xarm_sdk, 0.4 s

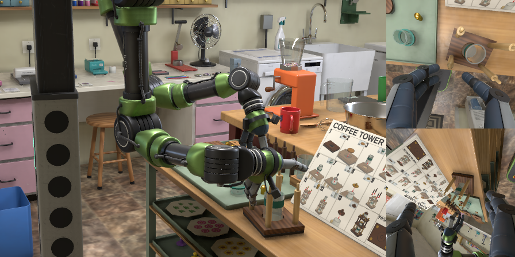R 379 -442 226, 57 54 -62, -81 22 -55, 126, tips 0 -75 146, 12 74 147, -12 74 147. L 442 -160 186, 3 5 -100, 18 -98 -4, 41, tips 0 30 145, 12 -29 147, -12 -28 147. Base. Camera -198 -1606 725, 28 92 -27, 96 -29 2
right.set_servo_cartesian([378.8, -442.1, 225.6, -138.7, 33.9, -79.1])
right.set_gripper_position(850)
right.move_thumb(0.0, -74.9, 145.6)
right.move_index(11.5, 73.6, 146.7)
right.move_middle(-11.5, 73.6, 146.7)
left.set_servo_cartesian([441.8, -160.1, 185.9, -177.7, -2.2, 10.0])
left.set_gripper_position(275)
left.move_thumb(0.0, 29.7, 145.3)
left.move_index(11.5, -28.6, 146.8)
left.move_middle(-11.5, -27.8, 146.6)
base.move(0.0, 0.0, 0.0)

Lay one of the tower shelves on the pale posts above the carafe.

right.set_servo_cartesian([379.0, -442.1, 225.5, -138.7, 33.8, -79.1])
left.set_servo_cartesian([440.9, -158.5, 189.5, -177.5, -2.1, 10.0])
left.set_gripper_position(291)
left.move_thumb(0.0, 31.7, 145.2)
left.move_index(11.5, -30.5, 146.8)
left.move_middle(-11.5, -30.5, 146.6)
